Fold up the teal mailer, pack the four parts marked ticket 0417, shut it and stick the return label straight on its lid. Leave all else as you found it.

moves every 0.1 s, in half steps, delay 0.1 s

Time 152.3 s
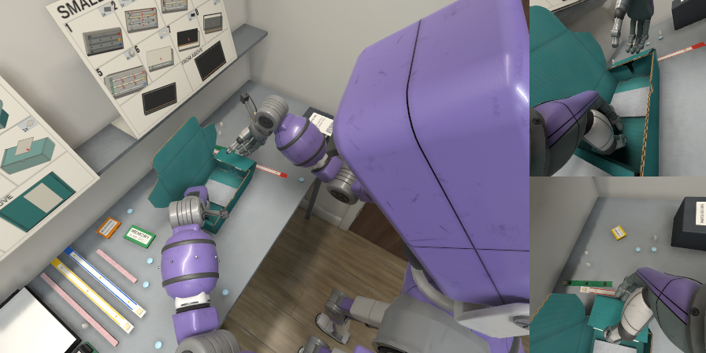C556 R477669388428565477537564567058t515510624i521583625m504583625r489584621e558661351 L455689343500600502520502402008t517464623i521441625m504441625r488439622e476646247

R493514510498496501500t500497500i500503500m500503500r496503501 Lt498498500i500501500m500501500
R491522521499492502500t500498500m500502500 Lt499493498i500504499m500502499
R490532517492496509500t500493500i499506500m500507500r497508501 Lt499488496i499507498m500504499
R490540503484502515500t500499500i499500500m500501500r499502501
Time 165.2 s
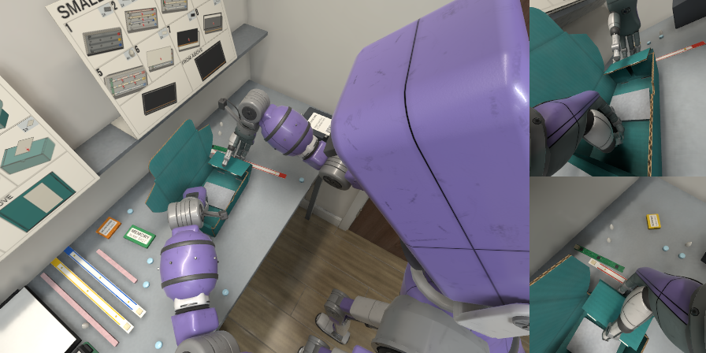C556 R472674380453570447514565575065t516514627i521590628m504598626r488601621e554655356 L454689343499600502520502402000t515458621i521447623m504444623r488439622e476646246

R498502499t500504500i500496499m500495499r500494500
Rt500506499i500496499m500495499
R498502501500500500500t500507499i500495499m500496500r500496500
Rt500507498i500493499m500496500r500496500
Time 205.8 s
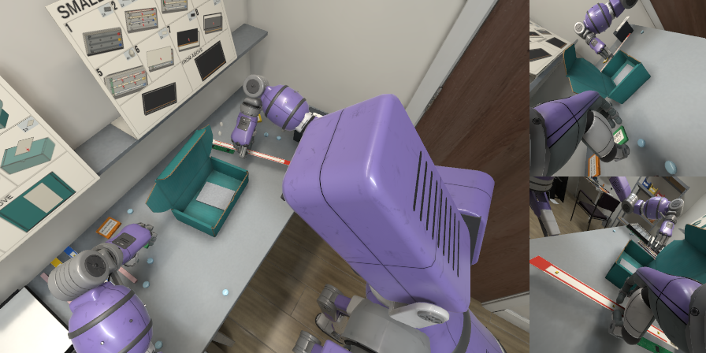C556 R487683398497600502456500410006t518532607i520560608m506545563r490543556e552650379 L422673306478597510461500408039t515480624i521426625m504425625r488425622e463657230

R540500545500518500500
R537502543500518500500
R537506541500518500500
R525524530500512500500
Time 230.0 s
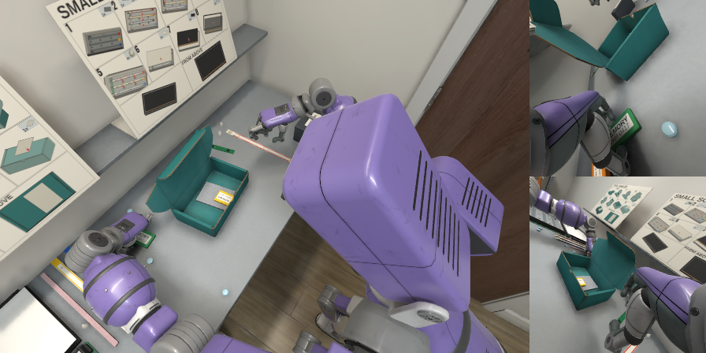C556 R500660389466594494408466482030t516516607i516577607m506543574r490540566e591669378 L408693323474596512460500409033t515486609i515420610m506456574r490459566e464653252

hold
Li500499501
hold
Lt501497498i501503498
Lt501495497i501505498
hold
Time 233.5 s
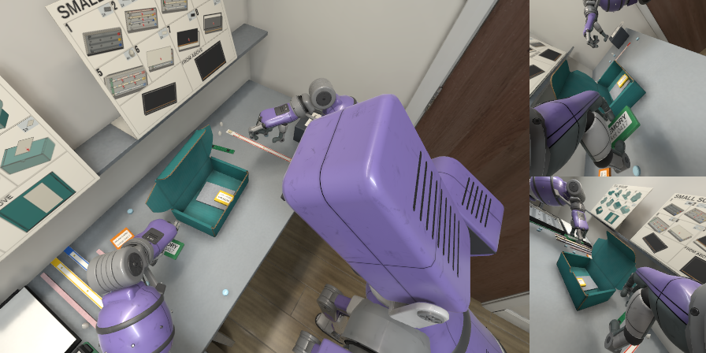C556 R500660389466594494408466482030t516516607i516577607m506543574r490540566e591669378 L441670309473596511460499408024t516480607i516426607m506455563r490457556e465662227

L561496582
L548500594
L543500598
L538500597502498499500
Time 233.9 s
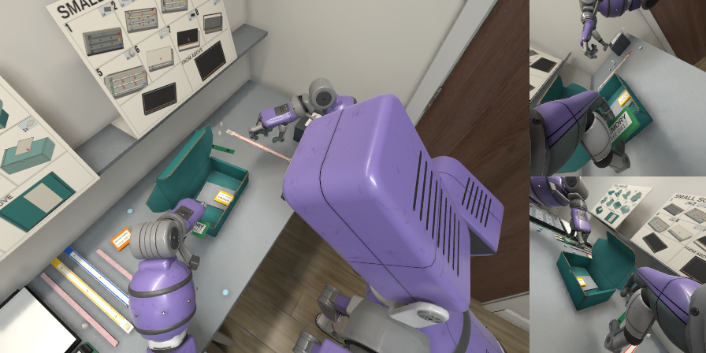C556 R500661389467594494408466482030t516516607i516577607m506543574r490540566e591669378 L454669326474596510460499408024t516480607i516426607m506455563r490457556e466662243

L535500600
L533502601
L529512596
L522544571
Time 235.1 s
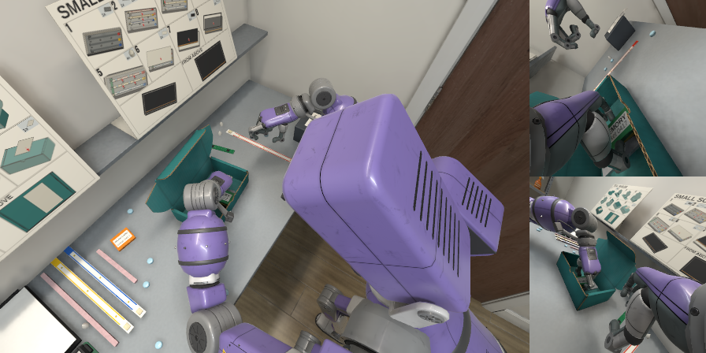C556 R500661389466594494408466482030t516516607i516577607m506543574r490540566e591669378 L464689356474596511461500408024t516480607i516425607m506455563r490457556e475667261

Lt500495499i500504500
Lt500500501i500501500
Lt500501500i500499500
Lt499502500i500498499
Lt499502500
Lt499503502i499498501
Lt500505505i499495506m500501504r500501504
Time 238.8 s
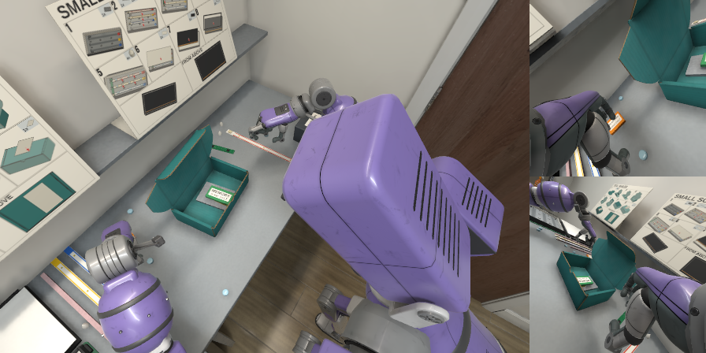C556 R500661389467594494408466482030t516516607i516577607m506543574r490540566e591669378 L411676310497600499565501424038t515489614i515417615m506457574r490460566e465661237

L428532546501472496500
L443532554500480500500
L467520538501490502500
hold
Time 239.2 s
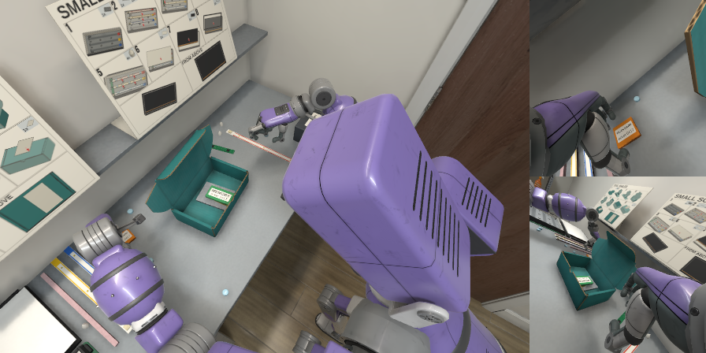C556 R500661389467594494408466482030t516516607i516577607m506543574r490540566e591669378 L399682319501600499576499435038t515489614i515417615m506457574r490460566e464656250

L499500502
hold
L499506502i500501500
L491536507500502500500t500499498i500501499
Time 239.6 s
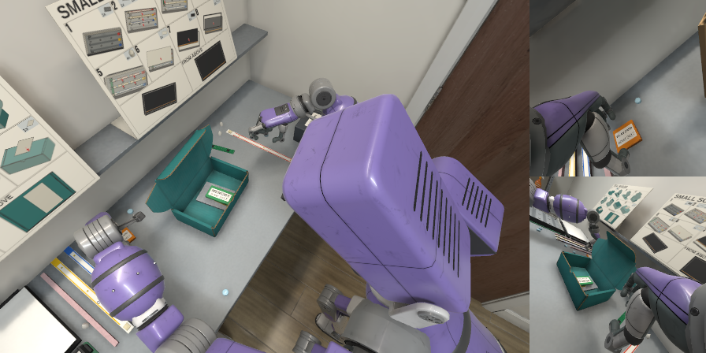C556 R500661389466594494408466482030t516516607i516577607m506543574r490540566e591669378 L399683319500600500576500435038t515489614i515417615m506457574r490460566e465656250

L488564510
L492558509
L497536503t500498496i500502496
L498518501t500497500i500503500
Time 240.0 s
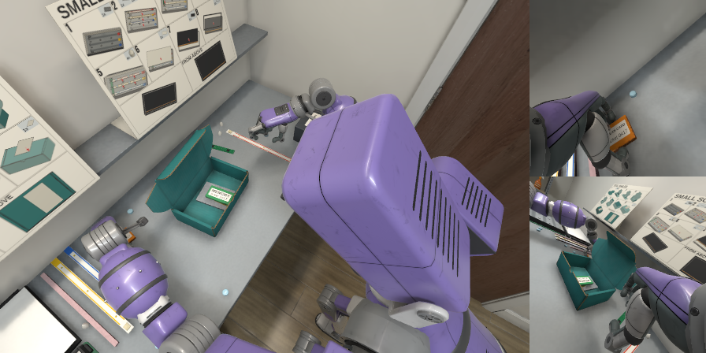C556 R500661389466594494408466482030t516516607i516577607m506543574r490540566e591669378 L397692321500600500576500435035t515488611i515418612m506457574r490460566e466658252

L500518500t500489499i501511498m500500497r500500498
L500516500t501483497i502517496r500500497
Lm500500497
Lt501490498i501508497m500500497r500500497
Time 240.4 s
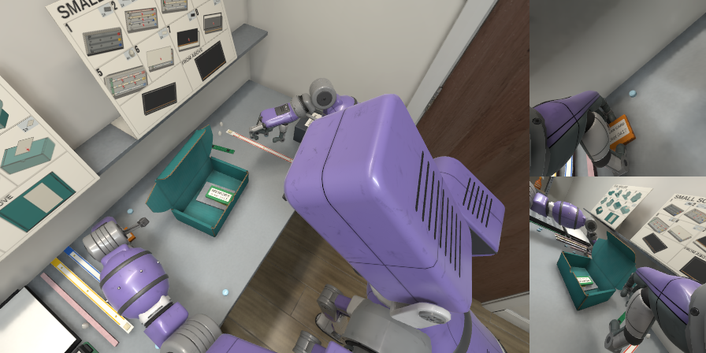C556 R500661389466594494408466482030t516516607i516577607m506543574r490540566e591669378 L397693321500600500576500435026t515483609i516426610m506457572r490460564e466658253

Lt501493499i500505499m500500497r500500497
Lt501494500i500503500m500500497
Lt501493500i500505500m500500497r500500497
Lm500500497
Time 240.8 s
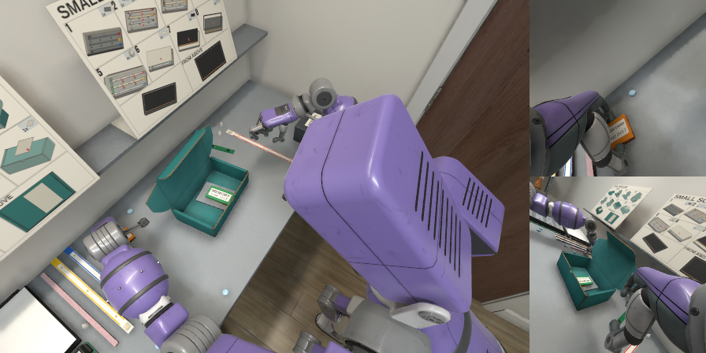C556 R500660389466594494408466482030t516516607i516577607m506543574r490540566e591669378 L397693321499600500576500435027t515483609i516425609m506456568r490460560e466658253

Lt502489495i502509495m500500497r500499497
Lm500500497
hold
Lt501491498m500499498r500499498
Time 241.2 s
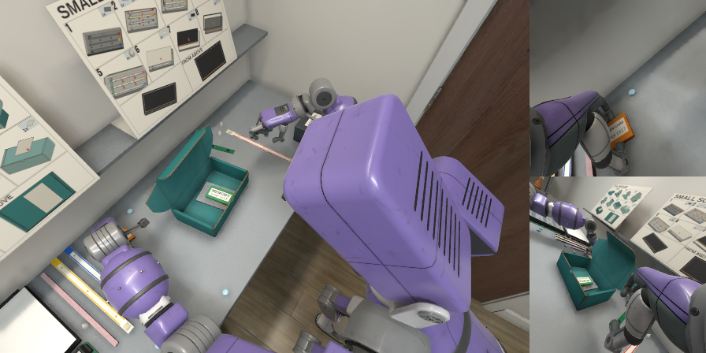C556 R500660389466594494408466482030t516516607i516577607m506543574r490540566e591669378 L397694321500600500576500435026t516481607i517424607m507456564r490459557e466658252

hold
L502500499
L502492499
L500484500
L500478500
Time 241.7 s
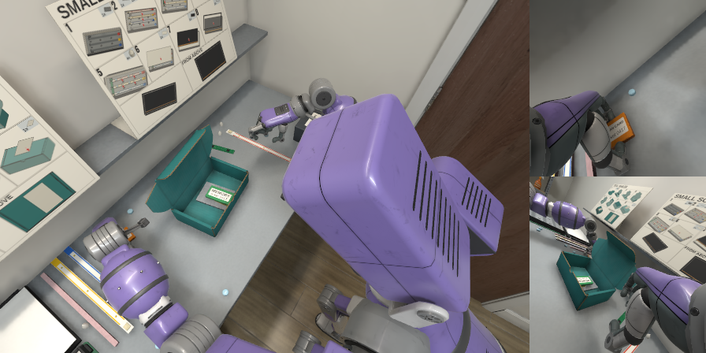C556 R500661389466594494408466482030t516516607i516577607m506543574r490540566e591669378 L397693321500600499576500435027t516482607i517424607m506455563r490458556e466658252

L505474496
L509474493
L507484496
hold
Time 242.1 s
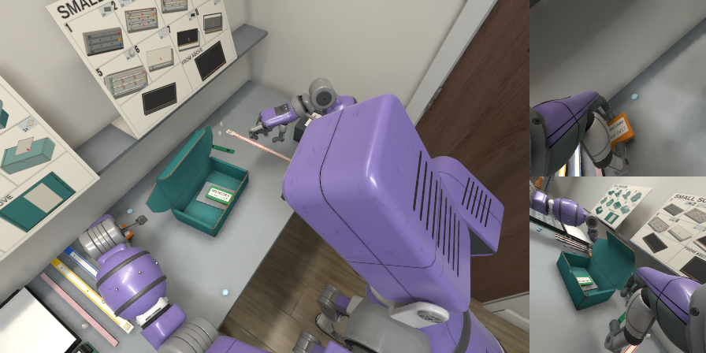C556 R500660389466594494408466482030t516516607i516577607m506543574r490540566e591669378 L398688320500600500576500435027t516482607i517424607m506455563r490458556e465657251

L500500500
hold
L503494497
L521470479
L545446460500504500500
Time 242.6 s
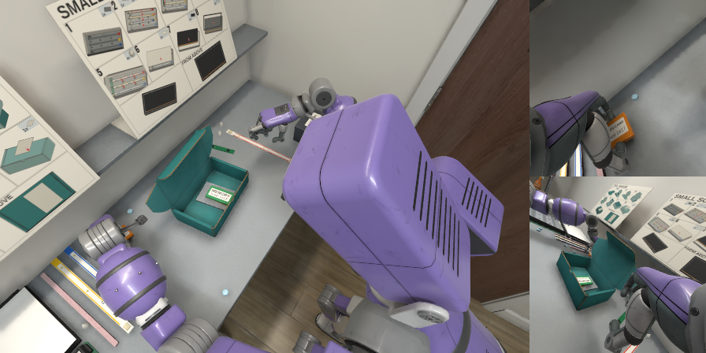C556 R500661389466594494408466482030t516516607i516577607m506543574r490540566e591669378 L399687319500600499576500435027t516482607i517424607m506455563r490458556e465658249

L566444456500516500500
L585454461499528502500e502520433
L596468471499536502500
L602476477498538501500
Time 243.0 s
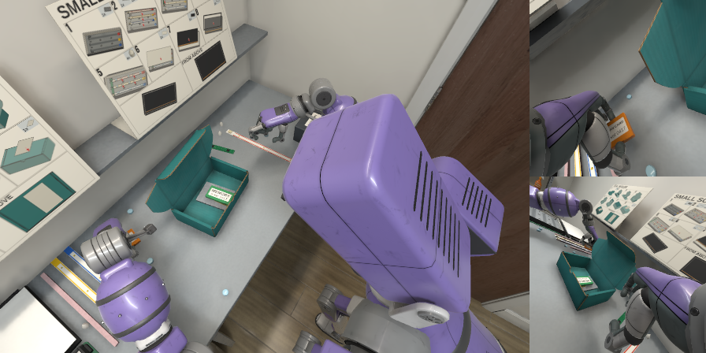C556 R500660389466594494408466482030t516516607i516577607m506543574r490540566e591669378 L414676311497600500566501425027t516482607i517424607m506455563r490458556e466663235

L605478480498538501500
L602478485498538501500
L601482502496538501500
L594484523496538501500
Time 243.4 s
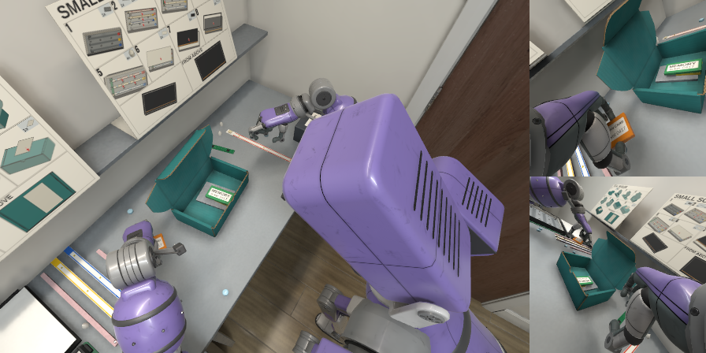C556 R500661389466594494408466482030t516516607i516577607m506543574r490540566e591669378 L435671307495600500544502410027t516482607i517424607m506455563r490458556e468666229

L580490554498538501500
L562496580498538501500
L552500595498538501500
L546500595499536502500
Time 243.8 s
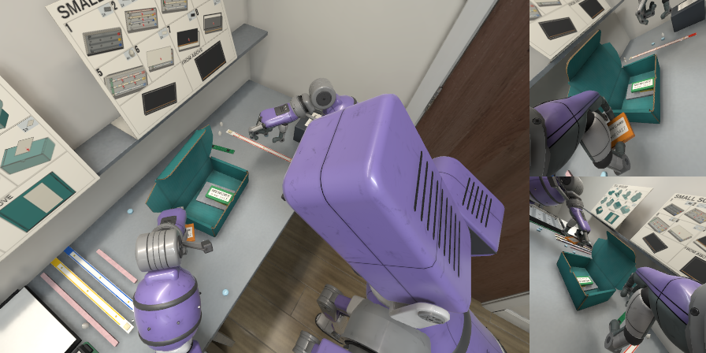C556 R500661389467594494408466482030t516516607i516577607m506543574r490540566e591669378 L451670320493600499517500401027t516482607i517424607m506455563r490458556e467665241

L542500594501536502500
L539500599501536502500
L535500600501528502500e507466575
L533506594501520502500e506462565
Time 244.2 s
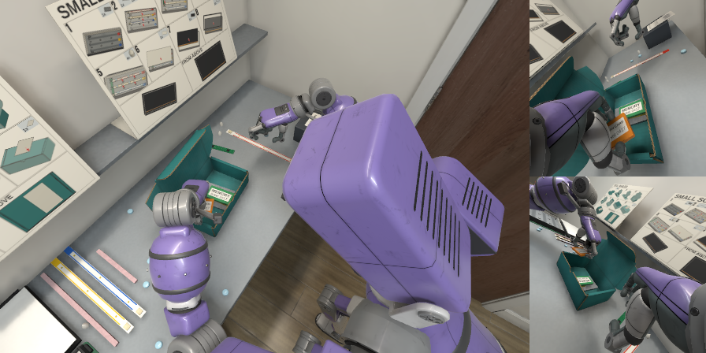C556 R500661389467594494408466482030t516516607i516577607m506543574r490540566e591669378 L460670341492600500491499400027t516482607i517424607m506455563r490458556e469660258

L526532578e514486548
L518560555502504501500
L509570524
L502562506
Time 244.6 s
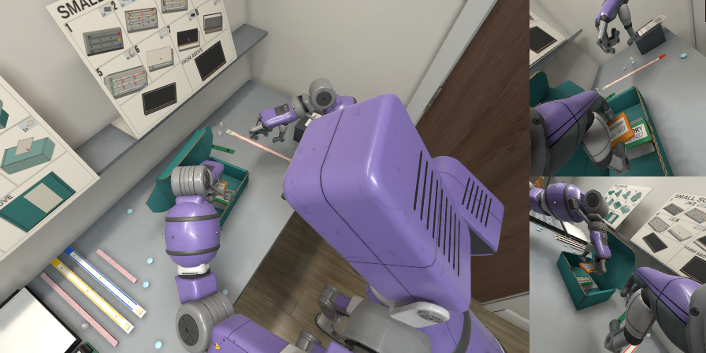C556 R500661389467594494408466482030t516516607i516577607m506543574r490540566e591669378 L465678355491600501484499401027t516482607i517424607m506455563r490458556e472660265

L499548498
L499528498
L500514500
hold
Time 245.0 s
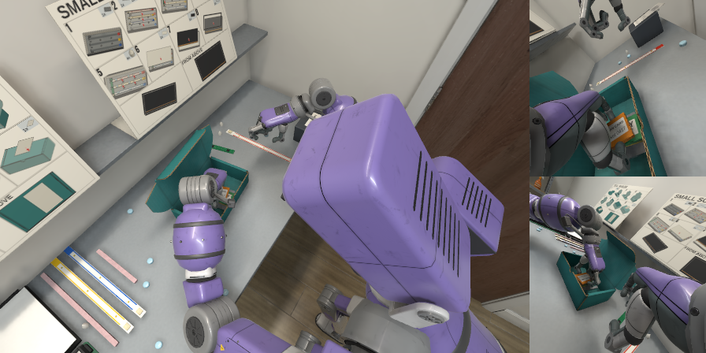C556 R500661389466594494408466482030t516516607i516577607m506543574r490540566e591669378 L465686355491600501484500401027t516482607i517424607m506455563r490458556e474664263

Li501509498r500499500
hold
hold
Lt500493498i501507499
Lt500498500i500503500
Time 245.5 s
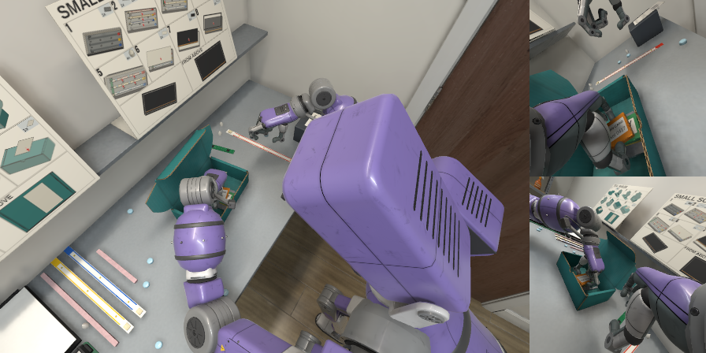C556 R500661389466594494408466482030t516516607i516577607m506543574r490540566e591669378 L465687355491600501484500401027t516482607i516424607m506455563r490457556e474664263

Lt500501500i500499500
Lt499502500
Li500498500
Lt500503502i500498502
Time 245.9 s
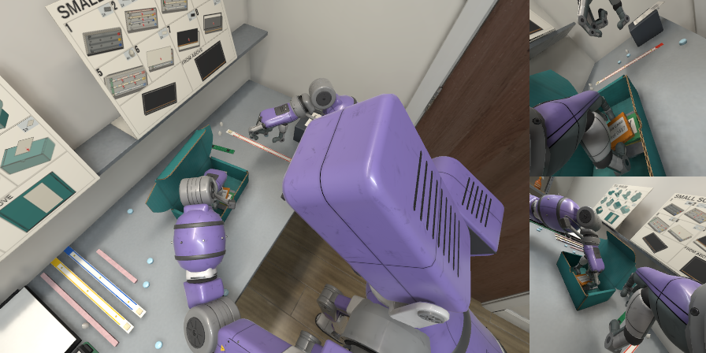C556 R500661389466594494408466482030t516516607i516577607m506543574r490540566e591669378 L465687355491600501484500401029t516483607i516422608m506455563r490457556e474664263

Lt499506506i499496505m500500502r500501501
Li499496506m500501506r500501505
Li499498503m500502507r500503507
Lt500500501m500501507r500502507
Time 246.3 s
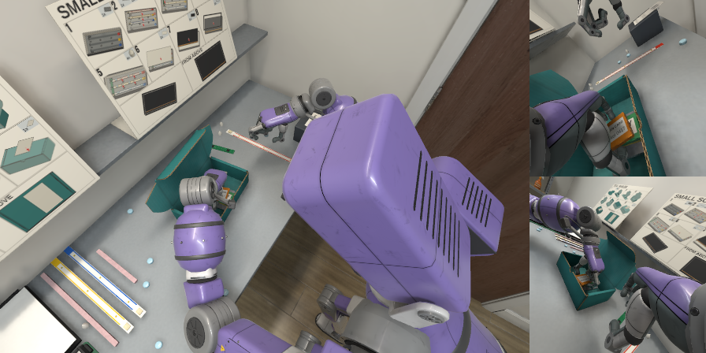C556 R500661389466594494408466482030t516516607i516577607m506543574r490540566e591669378 L465687355491600501484500401037t515489612i515418613m506456567r490458559e474664263

Lm500500505r500501505
Lm500499504r500500503
Lr500500502
hold
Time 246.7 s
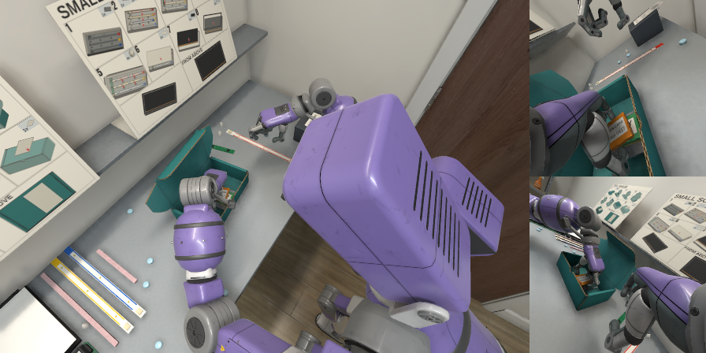C556 R500661389466594494408466482030t516516607i516577607m506543574r490540566e591669378 L465687355491600501484500401036t515488613i515418613m506456574r490460565e474664263

hold
L500468500
L499434496
L498420486
L498434470500498500500
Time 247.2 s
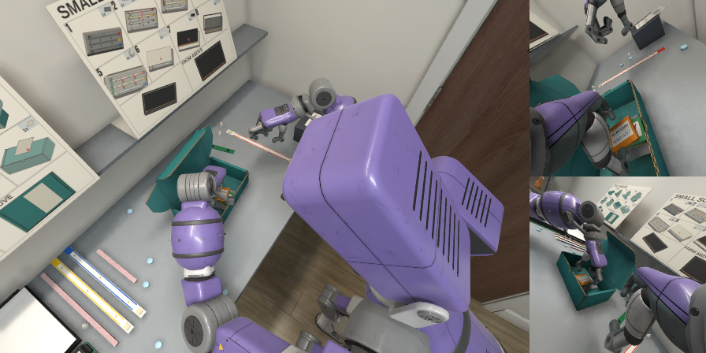C556 R500661389466594494408466482030t516516607i516577607m506543574r490540566e591669378 L465678355491600502484500401036t515488613i515418613m506456574r490460566e472659264

L491452448506486500500
L489470432512474499500
L488482422516466498500
L490490422516466499500
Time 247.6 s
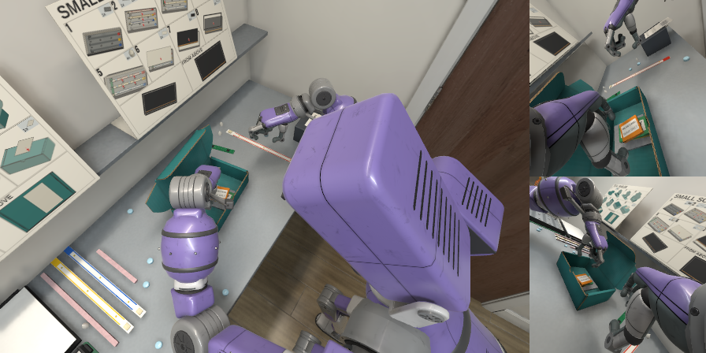C556 R500661389466594494408466482030t516516607i516577607m506543574r490540566e591669378 L463668343490599507497507400036t515488613i515418613m506456574r490460566e469663252

L490496420515466500500
L490498420515466500500
L490502420516466499500
L492508421516466499500
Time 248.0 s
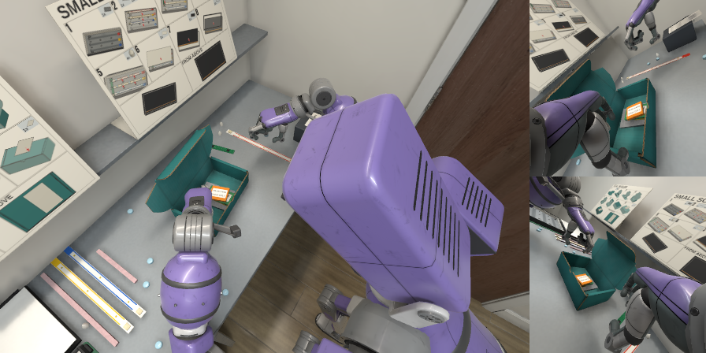C556 R500661389466594494408466482030t516516607i516577607m506543574r490540566e591669378 L460667326487598516522519404036t515488613i515418613m506456574r490460566e470671234

L494510421514468498500
L494512421514468498500
L493514419515466500500
L496514426515468500500
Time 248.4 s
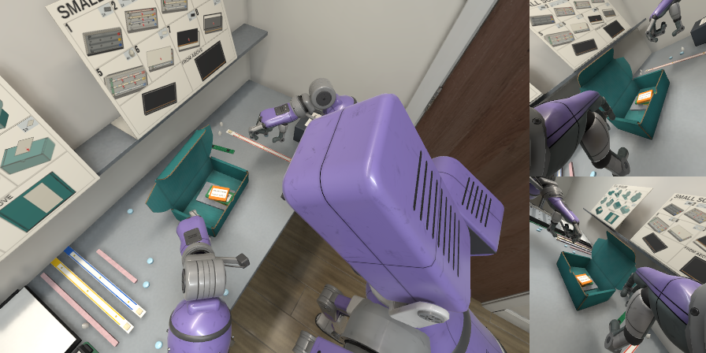C556 R500661389466594494408466482030t516516607i516577607m506543574r490540566e591669378 L459669309483595525545530416036t515488613i515418613m506456574r490460566e477677215

L498508457508480500500
L500504485
hold
L498500501
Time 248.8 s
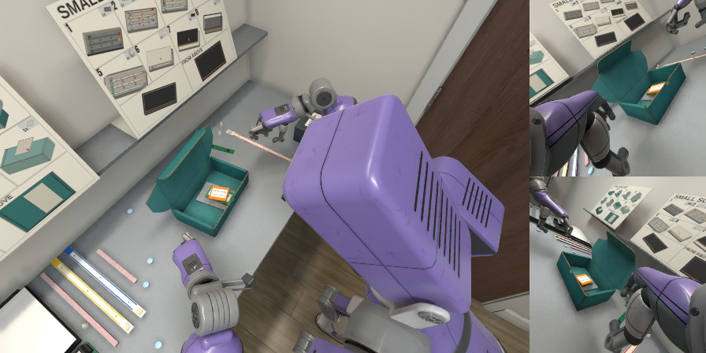C556 R500661389466594494408466482030t516516607i516577607m506543574r490540566e591669378 L458671302480594528555534424036t515488613i515418613m506456574r490460566e481678209

hold
Lt501502502i500497504m500500504r500500501
Lt502509508i501489510m499497521r500502513
Lt501516510i503481511m498477542r498490539
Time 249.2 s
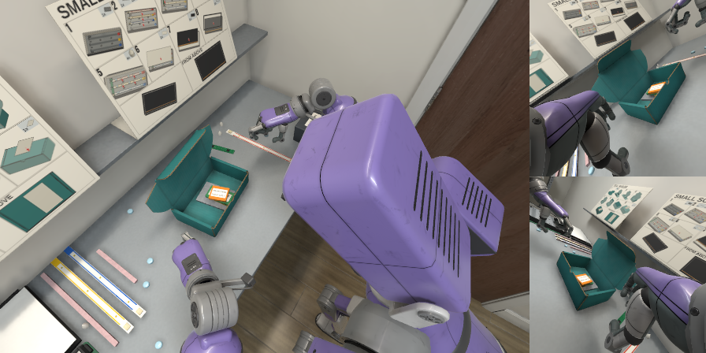C556 R500661389466594494408466482030t516516607i516577607m506543574r490540566e591669378 L458671302480594527555534423038t515489614i515416615m506456576r490460566e481678209

Lt497520508i505482507m498446545r497454554
Lt498515503i505491502m499447530r496436542
Lt502509500i504497500m500463510r499450519
Lt501503499i502498499m500481500r501476501
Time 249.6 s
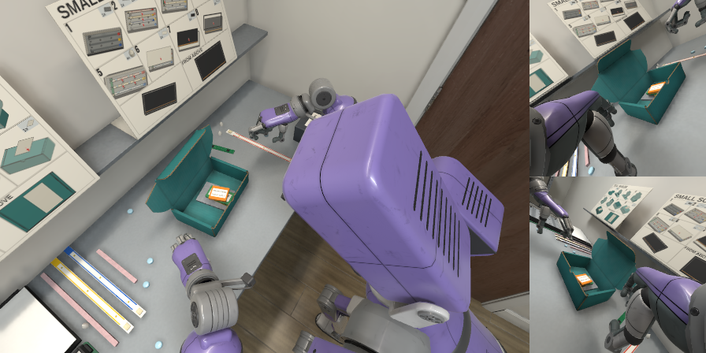C556 R500661389466594494408466482030t516516607i516577607m506543574r490540566e591669378 L458671302480594527555534423094t514510623i520397625m504406626r486412624e481678209

Lr501488498
Li500498500
hold
hold
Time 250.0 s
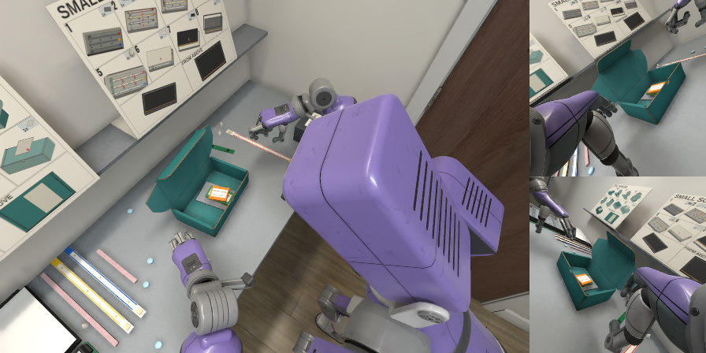C556 R500661389466594494408466482030t516516607i516577607m506543574r490540566e591669378 L458671302480594527555534423096t515512623i521394624m504394625r487394622e481678209

hold
Rt500498504i500504506m500500505r500500502
Rt502491513i501513515m499505524r499499516
Rt499481516i502524516m498528544r498513542
Rt496476512i503521510m497551545r497543554
